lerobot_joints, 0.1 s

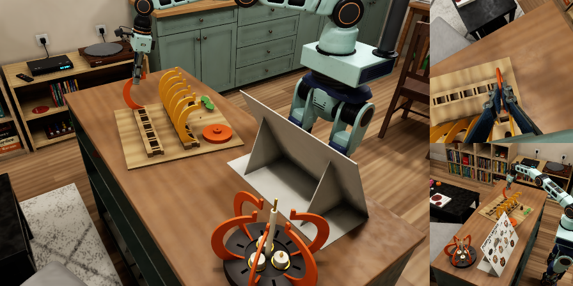R joints 32 75 -1 28 6 64 -21, 690 -398 160, 24 -6 -97, -23 -97 0, 5. Torso joints 458. Base. Camera 1108 787 716, -45 -68 -58, -83 55 0
{"j1.pos": 32.4, "j2.pos": 74.8, "j3.pos": -1.0, "j4.pos": 27.9, "j5.pos": 5.9, "j6.pos": 64.0, "j7.pos": -21.0, "grip.pos": 3, "t1.pos": 458.4, "forward.pos": 0.0, "left.pos": 0.0, "turn_left.pos": 0.0}

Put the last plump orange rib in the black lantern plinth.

{"j1.pos": 32.4, "j2.pos": 74.5, "j3.pos": -1.0, "j4.pos": 27.8, "j5.pos": 5.9, "j6.pos": 64.3, "j7.pos": -21.0, "grip.pos": 0, "t1.pos": 458.4, "forward.pos": 0.0, "left.pos": 0.2, "turn_left.pos": 0.0}
